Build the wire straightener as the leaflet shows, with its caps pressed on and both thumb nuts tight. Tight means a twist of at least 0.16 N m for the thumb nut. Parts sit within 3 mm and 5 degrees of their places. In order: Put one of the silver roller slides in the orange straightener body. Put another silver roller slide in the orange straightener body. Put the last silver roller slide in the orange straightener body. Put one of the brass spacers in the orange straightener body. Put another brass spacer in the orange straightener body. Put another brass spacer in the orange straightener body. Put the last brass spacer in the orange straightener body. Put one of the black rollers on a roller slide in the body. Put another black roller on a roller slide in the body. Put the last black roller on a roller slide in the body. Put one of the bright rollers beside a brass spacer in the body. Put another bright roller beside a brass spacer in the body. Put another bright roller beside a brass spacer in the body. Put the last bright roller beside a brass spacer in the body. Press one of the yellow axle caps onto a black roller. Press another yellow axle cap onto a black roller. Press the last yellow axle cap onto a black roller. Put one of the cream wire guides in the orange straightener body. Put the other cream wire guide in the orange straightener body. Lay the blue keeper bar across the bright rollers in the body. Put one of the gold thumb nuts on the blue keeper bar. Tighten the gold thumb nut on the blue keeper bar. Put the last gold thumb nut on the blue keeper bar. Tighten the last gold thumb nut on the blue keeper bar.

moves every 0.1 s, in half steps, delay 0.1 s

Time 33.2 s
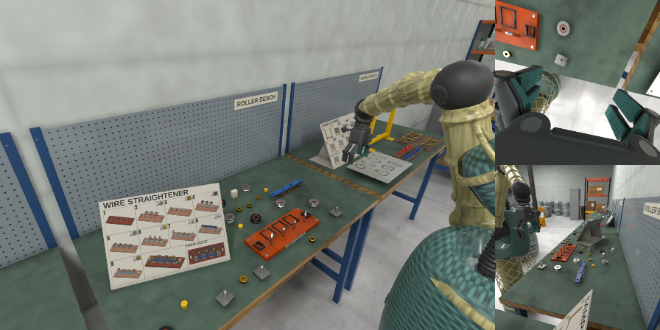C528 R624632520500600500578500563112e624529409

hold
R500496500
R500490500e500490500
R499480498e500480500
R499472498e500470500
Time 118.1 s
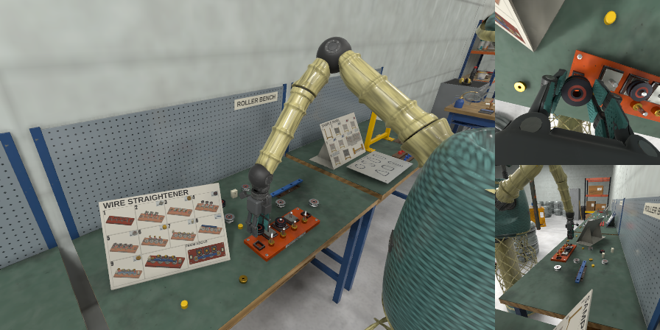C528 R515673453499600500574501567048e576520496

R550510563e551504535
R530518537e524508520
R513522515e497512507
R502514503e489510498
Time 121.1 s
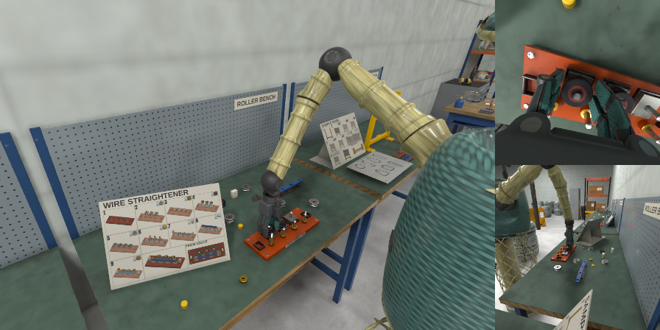C528 R525687467500600500574500567056e579529504

R500476500
R497454502
R478448520e535482512
R456460542500500500513e532504522
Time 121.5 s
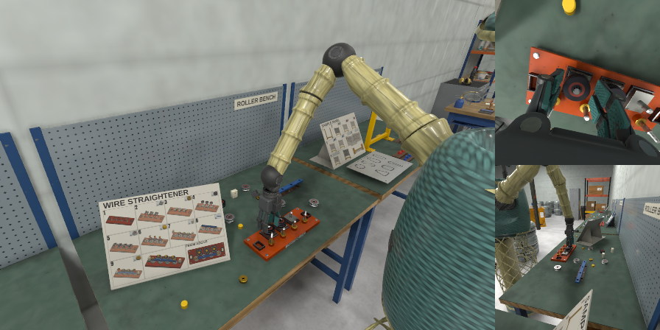C528 R524681468500600500574500567056e582525504

R439480563e519522524
R431496569e506536523
R429502570e496540519
R431502569e489540515
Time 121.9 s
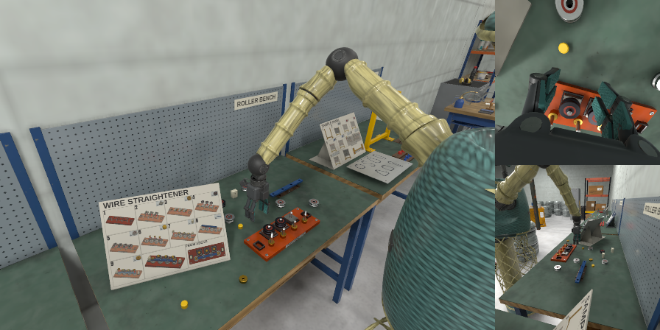C528 R511677482500600499574500567069e587529509

R429500570e486540512
R429502570e482542510
R429502570e480540506
R429502570e476542504
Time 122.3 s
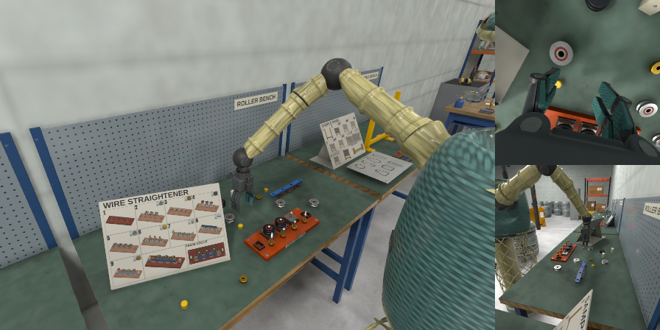C528 R497678495500600499574500567069e584539512

R429500570e472546502
R429502570e467548498
R429502570e465548495
R434506567e463548492
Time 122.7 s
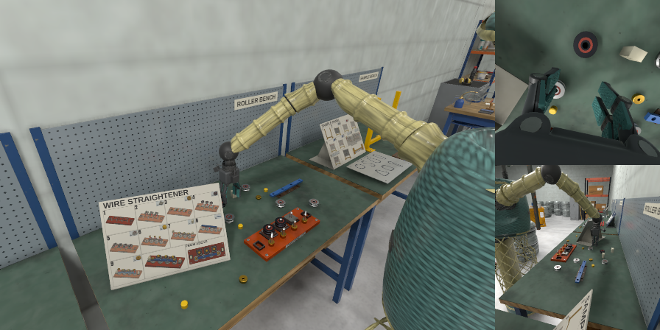C528 R480678513500600499574500567069e578549512

R447520553e462550490
R462536536e467550491
R481538518e477538494
R494528502e489520498
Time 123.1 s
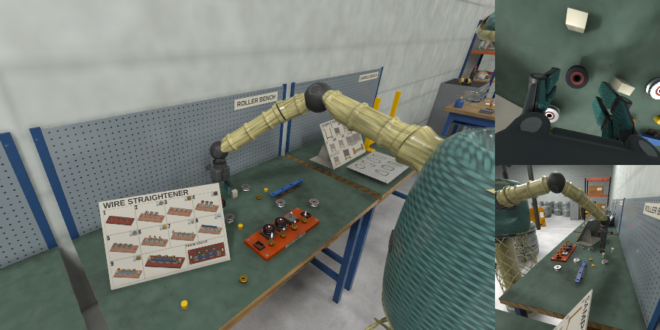C528 R469684524500600499575500567069e571560511

R501514497
hold
hold
hold
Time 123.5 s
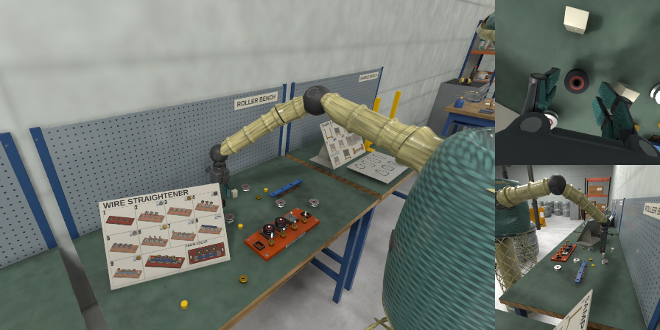C528 R469686524500600500575500567069e569563510

hold
R499514498
R496528498
R496536498
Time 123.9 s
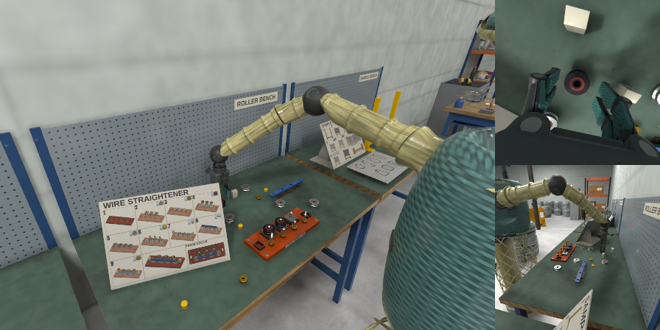C528 R469689524500600500575500567069e569564510

R499532498
R502526499
R502516499
R499506498
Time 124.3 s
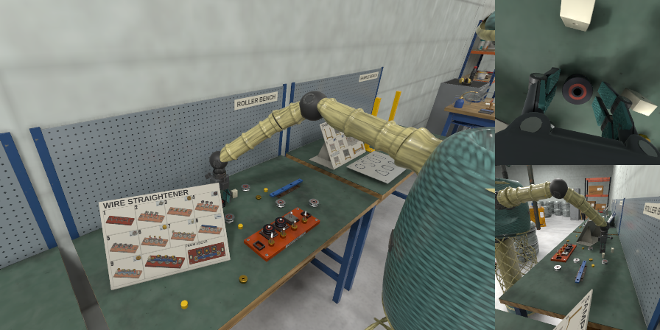C528 R469695524500600500575500567069e567568509

hold
hold
R502500499500500500471
hold
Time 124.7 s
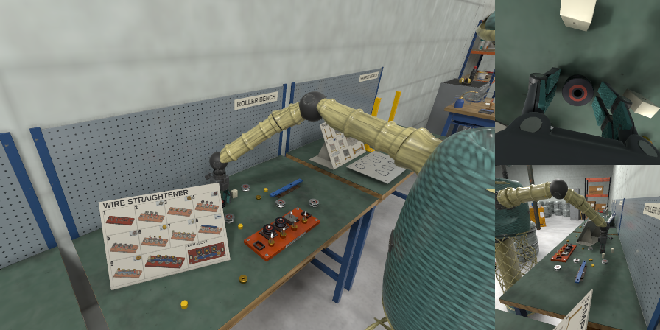C528 R469696524500600500575500567068e566569509

hold
R499498498
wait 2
R499498498500500500490
hold
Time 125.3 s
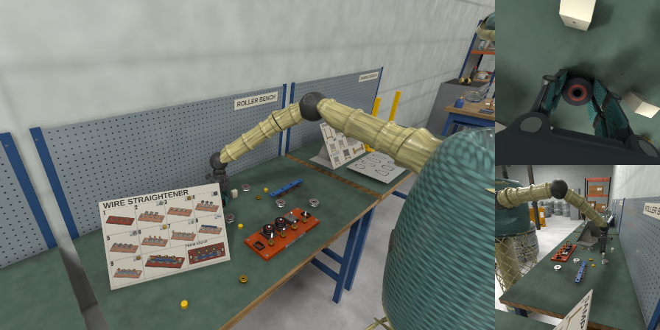C528 R469696524500600500575500567047e566569509

hold
hold
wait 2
R503472498e513482505
R511444495e524460510
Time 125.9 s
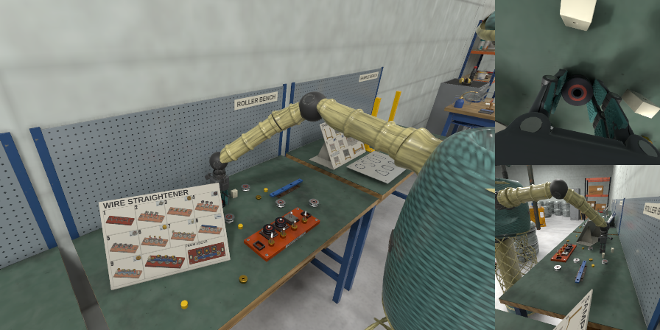C528 R469696524500600500575500567047e566569509

R533424487e540436516
R557420478e557420519
R578432469e569422523
R589452463e571432522
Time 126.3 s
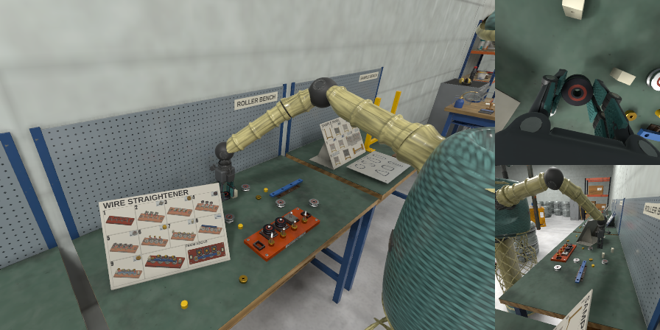C528 R478680520499600500575501567047e575556512

R598472462e568442519
R599480461e567450517
R602488457e566456515
R602492457e564460512
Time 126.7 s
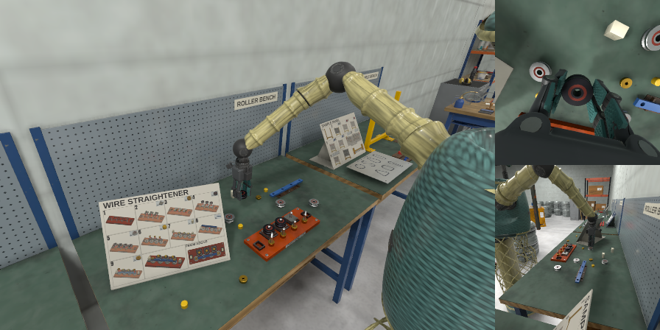C528 R499674512499600500575501567047e591542516

R603494459e563464510
R603494459e562466509
R603494459e562468506
R603494459e561470504
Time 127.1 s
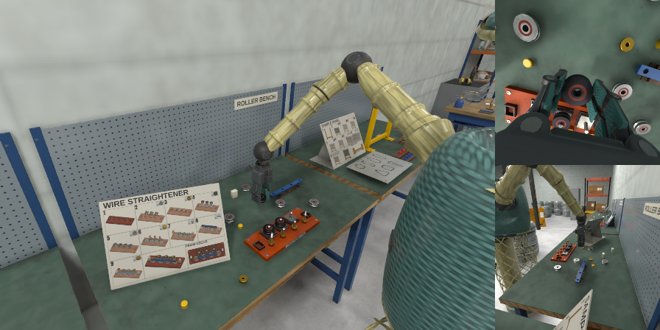C528 R518673504499600500575501567047e605533519

R603494459e560472503
R600494458e560476503
R593502463e553484503
R582510468e537490501
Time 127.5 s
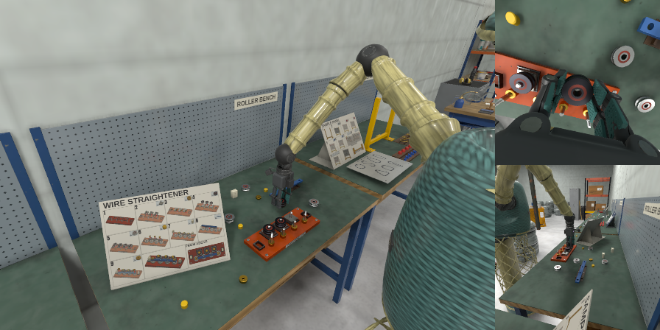C528 R542673494499600500574501567047e619527519

R553520478501500497500e514500503
R522522490
R505514497
hold
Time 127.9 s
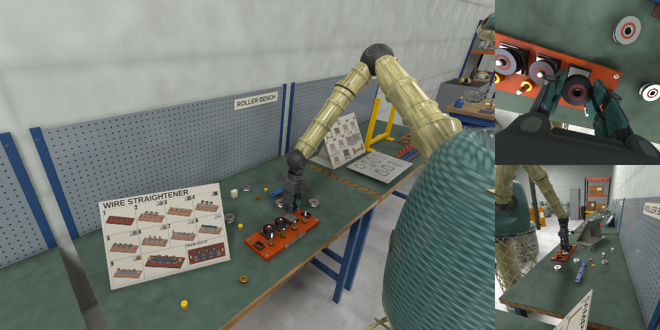C528 R552677491500600500574500567047e623526520

hold
hold
hold
hold
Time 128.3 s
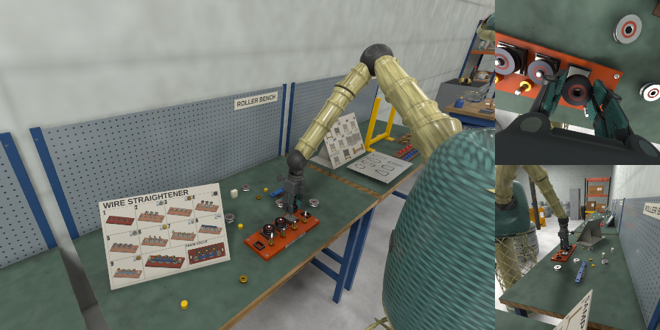C528 R552677491500600500574500567047e623526520

R502504496
R504510495
R503520498
R500526500
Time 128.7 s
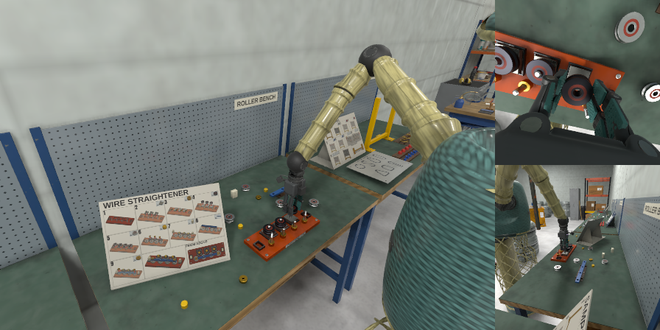C528 R553678490500600500574500567047e621527520

R499530498e483522507
R502530499
R502524499
R501514497
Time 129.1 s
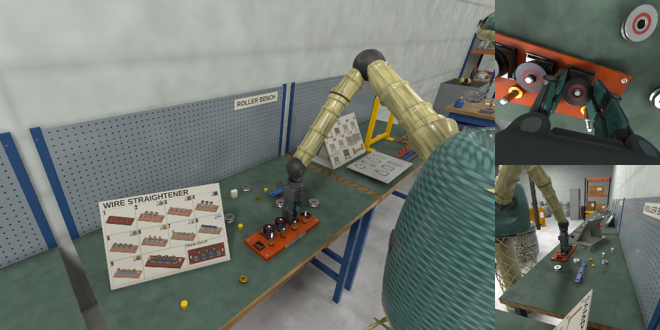C528 R553685491500600500574500567047e617531521

R501506497
hold
hold
R502502499500500500510
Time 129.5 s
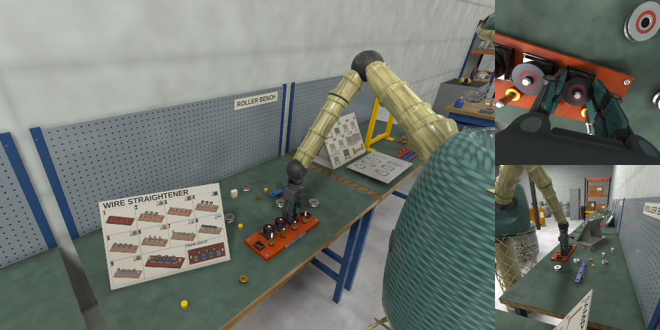C528 R552687490500600500574500567047e616532522

R502502499500500500508
hold
hold
hold
R499498498
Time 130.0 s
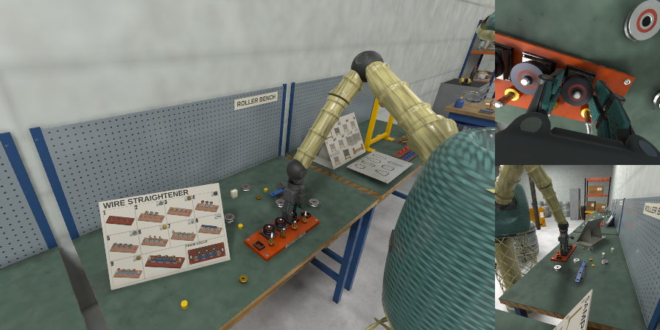C528 R553688490500600500574500567055e616532522

hold
hold
R500472500
R498442501e536468492
R498420508e558460492
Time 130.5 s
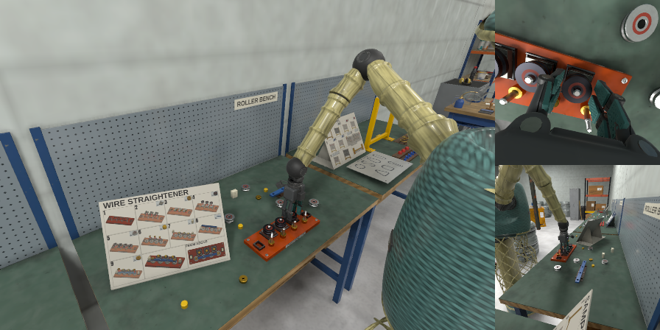C528 R552684491500600500574500567055e617531521

R497418524500500500515e565464492
R488456557e548492503
R482504587e526526516
R480534601e509544523
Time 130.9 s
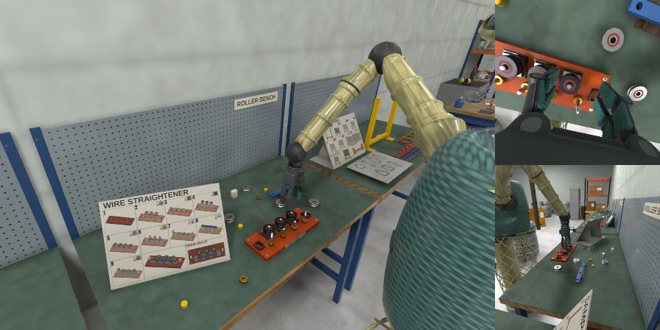C528 R551671499499600500574501567070e630525520

R481542600e499548523
R484544586502500499500e492546520
R487544570
R491540540
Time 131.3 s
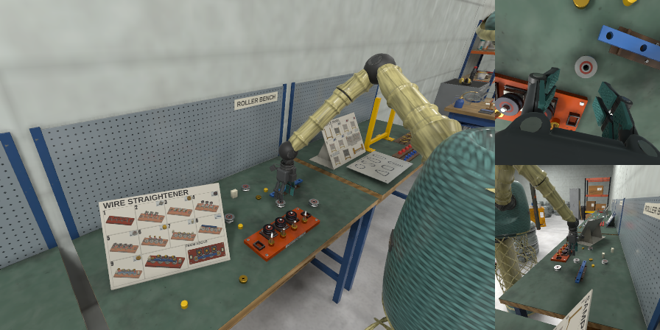C528 R547680520500600499574500567070e630535525

R496532515
R500516500
R501504497
hold
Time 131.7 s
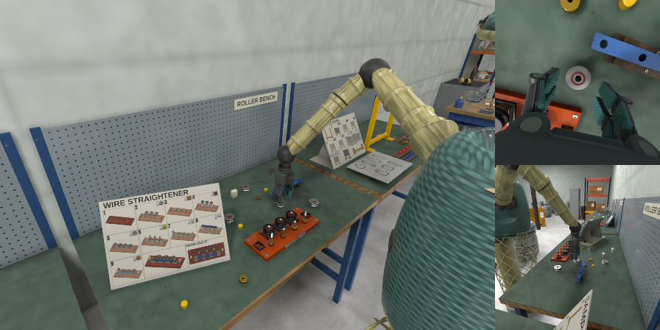C528 R546686523500600500574500567070e627540527

hold
hold
R497514499
R496528498e483518504
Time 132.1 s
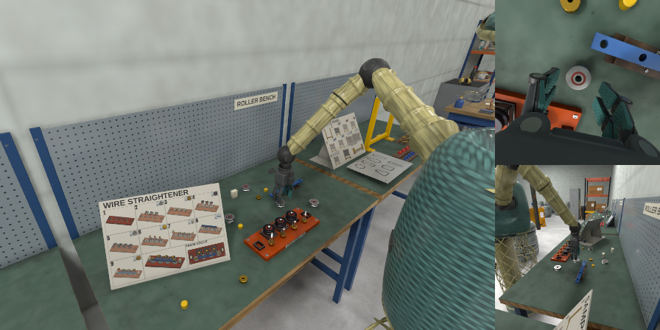C528 R546687523500600500574500567070e627539527

R497534499e485522506
R497534499
R499526498
R501516497
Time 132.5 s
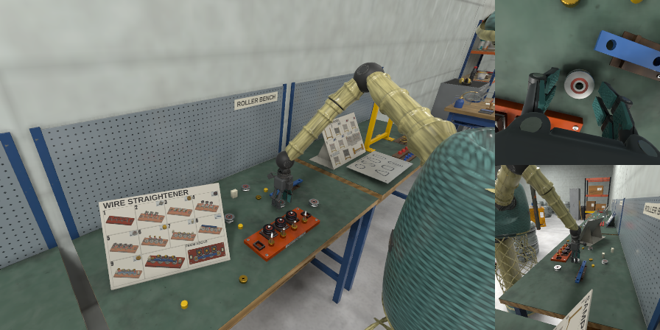C528 R545694523500600500574500567070e622543527

R501506497
hold
hold
R500498500500500500471
hold
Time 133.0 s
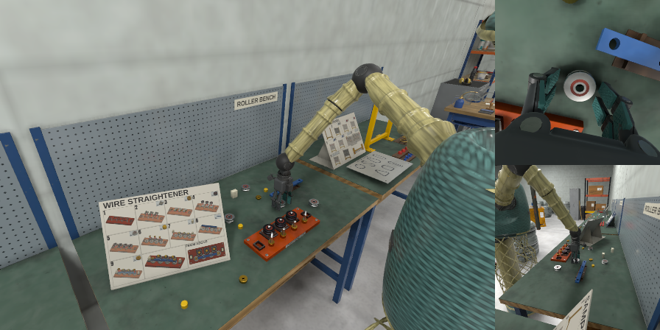C528 R546696523500600500574500567070e621544528

hold
R499500498
hold
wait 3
R501474497
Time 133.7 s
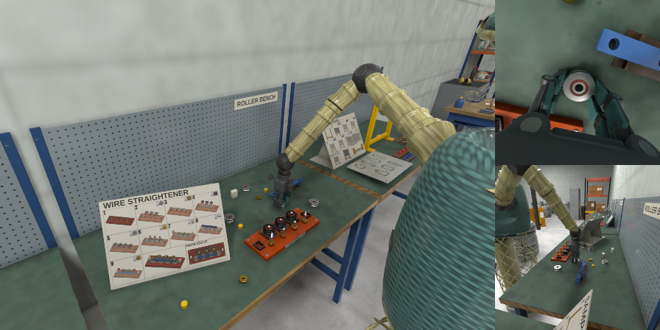C528 R546696523500600500574500567049e621545528

R501446494e534472496
R507420485e549460493
R517406471e554450487
R526410456e556444483
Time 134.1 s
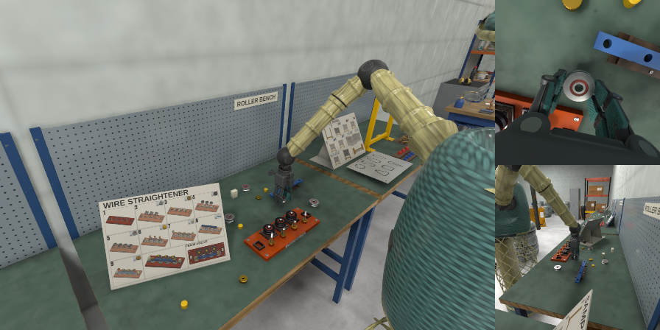C528 R546688523500600500574500567049e628539527

R536426439e551448482
R544450426e538456481
R552470416e529464482
R555484411e520470484
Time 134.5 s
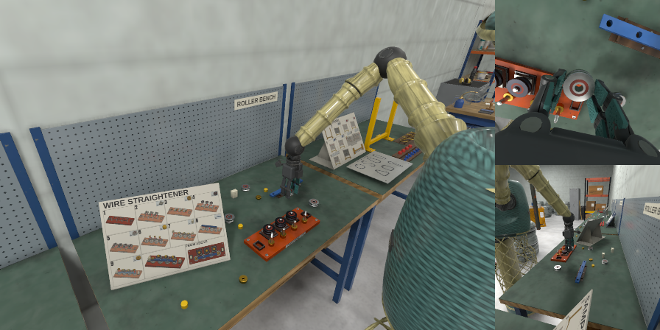C528 R554670510499600500574500567049e639528523

R553492411e510474486
R547502417e500482490
R542512430e492492496
R527518455
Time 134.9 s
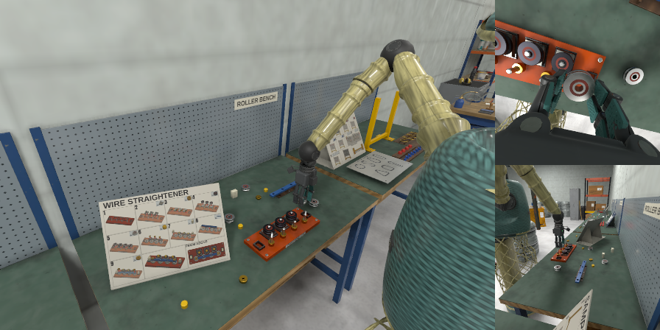C528 R564668494500600500574500567049e641522520

R512522479
R504514495
hold
hold
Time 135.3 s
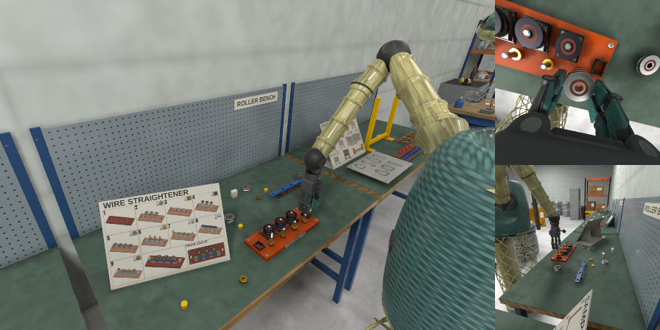C528 R569673486500600500574500567049e638523520

hold
hold
hold
R501514497
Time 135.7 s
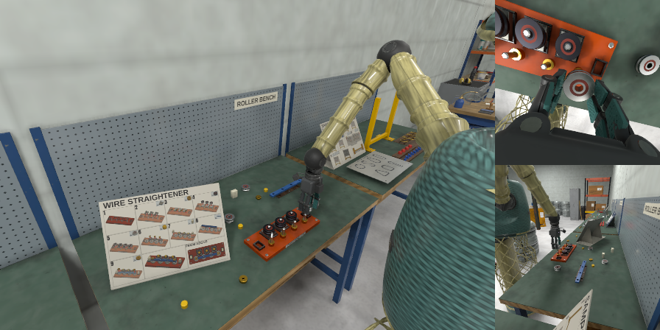C528 R569672486500600500574500567049e638523520

R499530496
R499536498
R499536498e482528512
R502536499
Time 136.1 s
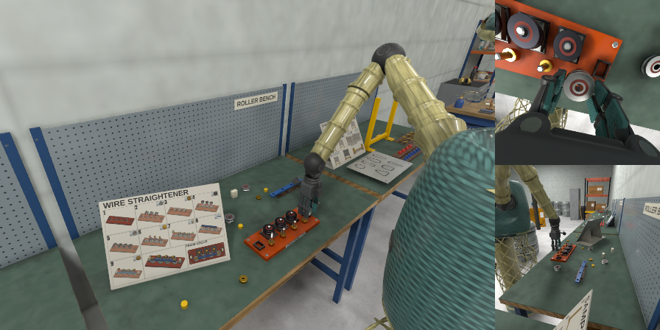C528 R569677485500600500574500567049e634526522

R502534499
R501528497
R502520496
R502508496
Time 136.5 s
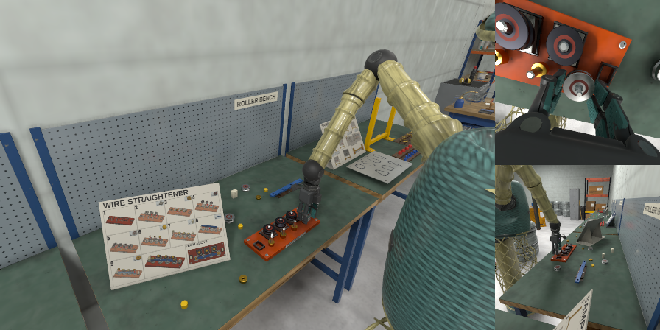C528 R569686486500600500574500567049e629532524

hold
hold
R501502497500500500510
R501502497500500500507
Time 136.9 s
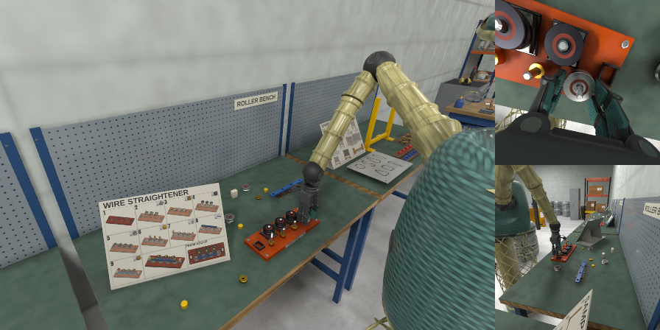C528 R569687485500600500574500567049e629533524

hold
R500498500
hold
hold
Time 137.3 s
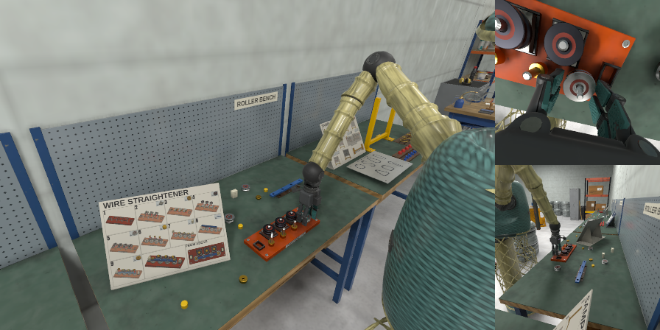C528 R569687485500600500574500567056e629533524

hold
R499474498
R500446500e535462488
R506422508e560450481
R513418523500500500513e577448479
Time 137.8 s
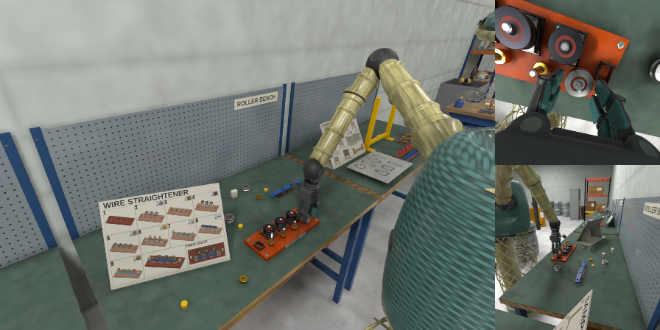C528 R569682486500600500574500567056e633529523

R526452552e583476490
R540494579e579504502
R546522592e571522507
R546530595e559526508
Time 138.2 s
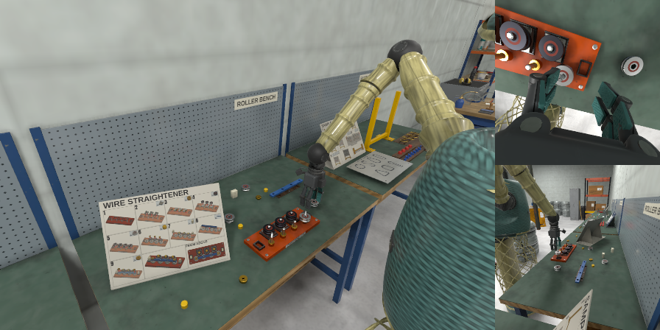C528 R574671496499600500574501567069e650523520

R546530592e553526507
R545530588e543526507
R541534578e534528508
R535538568e523528509
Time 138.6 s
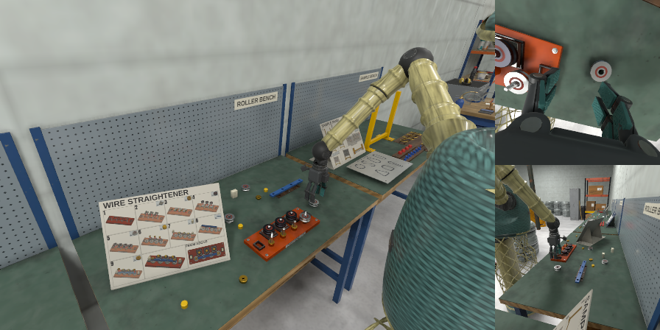C528 R584678516499600499574501567069e663530522

R520536540e507524510
R506528513e492518510
R500514500
R499504496
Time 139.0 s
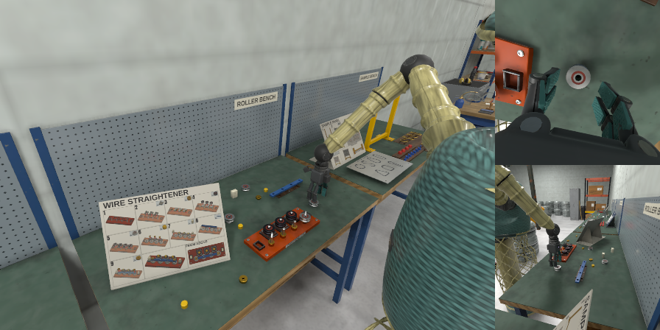C528 R589685526500600499574501567069e666535524

hold
hold
hold
hold
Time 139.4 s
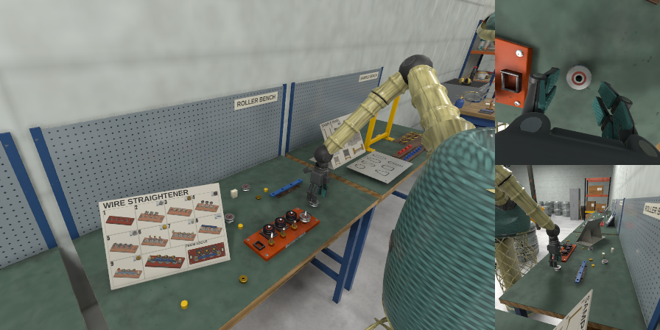C528 R589686525500600500574500567069e665536525

hold
R499514498
R497528499
R498536501e489530512
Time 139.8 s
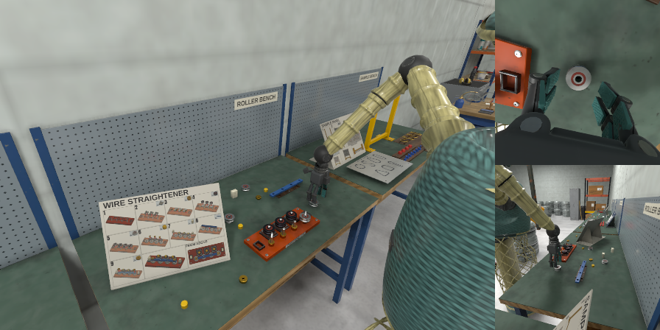C528 R589687526500600500574500567069e665536525

R498534501e493530512
R500526500
R499516498
hold
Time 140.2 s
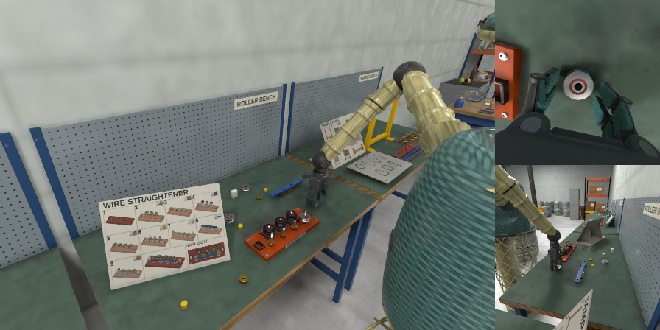C528 R588695526500600500574500567069e663542528

hold
hold
R502500499500500500471
hold
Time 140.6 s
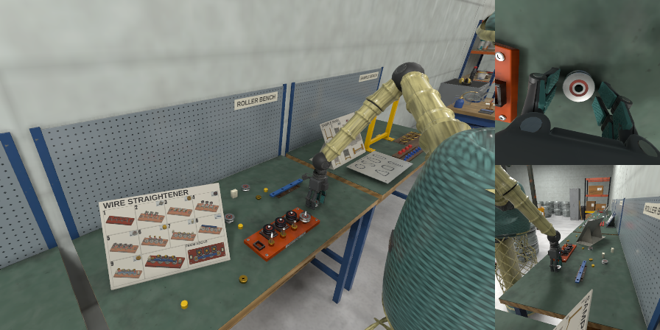C528 R588695526500600500574500567069e662543528

hold
hold
R499498498
hold
hold
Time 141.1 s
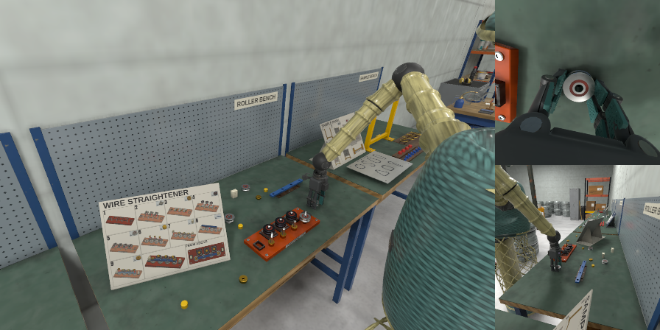C528 R588696526500600500574500567049e662543528

hold
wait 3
R497472495
R493444490e513462484
R485422474e513448477
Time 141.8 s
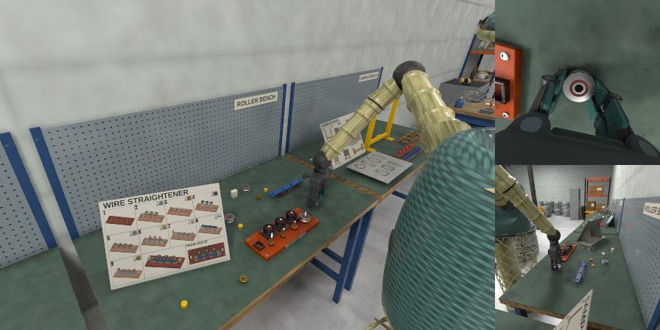C528 R588692526500600500574500567049e662541527

R473412458e502442474
R461422439e485446479
R450444423e465464488
R446466414e445474494
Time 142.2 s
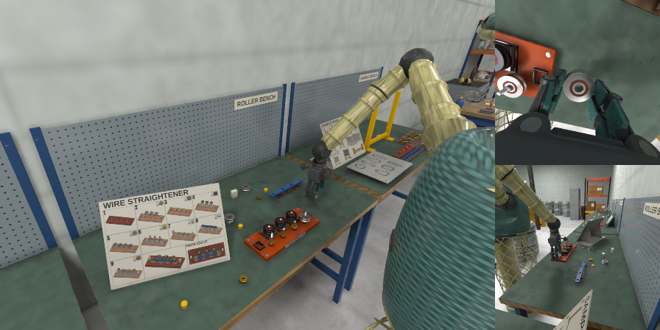C528 R582676515500600500574500567049e663529522

R445478412e432480496
R443488410e420484497
R443494410e411488493
R441496407e407490491
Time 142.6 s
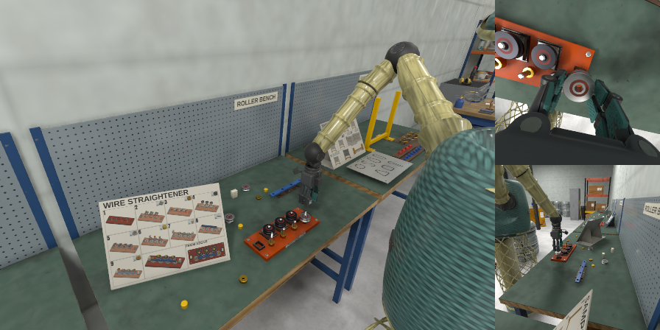C528 R570672496501600501574499567049e647524521

R441498410e402492487
R447504415e403498486
R456512428e413506487
R471520454e439512493
